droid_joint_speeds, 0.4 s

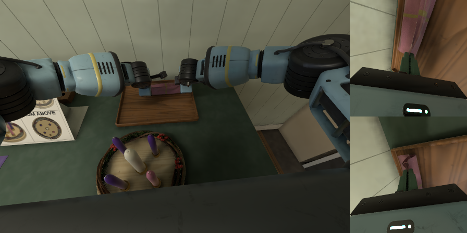R joints 119 16 -116 77 -121 52 -10, 691 -97 70, 61 0 -80, -80 1 -61, 3. L joints 118 14 -115 74 59 -53 -11, 691 76 69, 60 -1 -80, -80 1 -60, 3. Torso joints 417. Base. Head -6 54. Camera 181 -7 514, 58 -6 -81, -10 -99 0

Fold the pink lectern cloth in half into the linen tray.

[-0.04, 0.04, -0.03, 0.14, -0.11, 0.03, 0.14, 0.99, -0.02, 0.03, -0.07, 0.16, -0.13, 0.00, 0.20, 1.00, 0.003, 0.000, 0.000, 0.000, 0.00, 0.00]
